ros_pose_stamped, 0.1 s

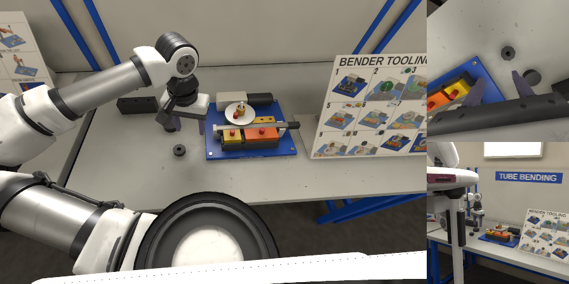R 570 40 100, 1 0 -100, 26 96 0, 60. Base. Head -4 56. Camera 241 -5 513, 56 -4 -83, -7 -100 0
pose: {position: {x: 0.5704, y: 0.0404, z: 0.1000}, orientation: {x: 0.133, y: 0.991, z: -0.001, w: 0.006}}
gripper: {position: 0.0598}
base: {forward: 0.0000, left: 0.0000, turn_left: 0.000}
head: {pan: -0.069, tilt: 0.979}

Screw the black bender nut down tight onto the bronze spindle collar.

pose: {position: {x: 0.5530, y: 0.0785, z: 0.0730}, orientation: {x: 0.133, y: 0.991, z: 0.004, w: 0.005}}
base: {forward: -0.0001, left: 0.0000, turn_left: 0.000}
